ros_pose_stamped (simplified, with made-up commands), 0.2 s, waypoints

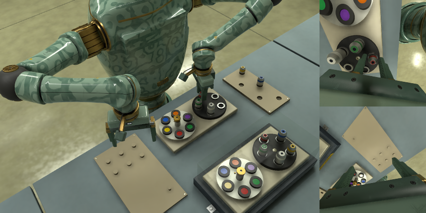R 431 -299 1042, 0 0 -100, -49 -87 0, 108. L 321 70 908, -1 0 -100, -94 35 0, 36. Camera 936 -494 1764, -58 34 -74, 58 81 -8
right_pose: {position: {x: 0.4311, y: -0.2986, z: 1.0423}, orientation: {x: 0.967, y: -0.256, z: 0.000, w: 0.000}}
right_gripper: {position: 0.1079}
left_pose: {position: {x: 0.3213, y: 0.0696, z: 0.9076}, orientation: {x: 0.572, y: -0.821, z: 0.000, w: 0.004}}
left_gripper: {position: 0.0358}

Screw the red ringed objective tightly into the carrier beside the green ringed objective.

right_pose: {position: {x: 0.4310, y: -0.2986, z: 1.0424}, orientation: {x: 0.967, y: -0.256, z: 0.000, w: 0.000}}
left_pose: {position: {x: 0.3211, y: 0.0696, z: 0.9079}, orientation: {x: 0.571, y: -0.821, z: 0.000, w: 0.004}}
left_gripper: {position: 0.0297}
